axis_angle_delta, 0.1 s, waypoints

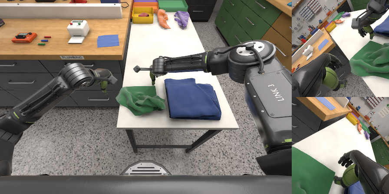R 607 -42 75, 1 0 -100, 100 3 1, 42, tips 15 19 124, 21 76 125, 4 75 125, -12 77 121, -28 78 109. L 478 182 163, 5 -1 -100, -99 13 -5, 45, tips 15 -17 124, 21 -77 125, 4 -77 125, -12 -78 122, -28 -80 110. Base. Head 0 55. Camera 96 1 627, 57 0 -82, 0 -100 0

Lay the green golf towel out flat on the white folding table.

right position: -0.1 0.3 -1.9; rotation: 0.12 -0.85 0.51 0.7; gripper: 4.2; thumb: 0.0 0.0 0.0; index: 0.0 0.0 0.0; middle: 0.0 0.1 0.0; ring: 0.0 0.1 0.0; little: 0.0 0.0 0.0
left position: 0.0 0.0 0.0; rotation: 0.20 -0.41 -0.89 0.4; gripper: 4.5; thumb: 0.0 0.0 0.0; index: 0.0 -0.1 0.0; middle: 0.0 0.0 0.0; ring: 0.0 0.0 0.0; little: 0.0 -0.2 0.0
base: 0.0 0.1 0.0
head: 0.0 -0.5
